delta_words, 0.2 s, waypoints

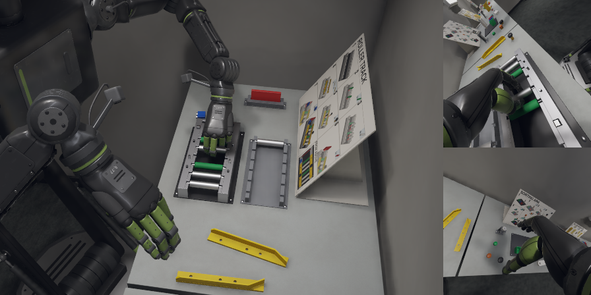R -119 618 459, 0 100 0, 88 0 -47, 96, tips 15 -12 123, 21 106 124, 4 106 125, -13 107 122, -28 104 102. L -17 951 978, -2 100 0, 14 1 99, 13, tips 15 -33 124, 23 -61 125, 7 -61 125, -10 -43 56, -22 -42 50. Base. Camera 991, 1 70 72, 100 -1 0

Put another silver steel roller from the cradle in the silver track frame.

R right 0 tipaway 0 L right 0 close 13t500494499i499503499m500504499r500500500l501501500 B500500500
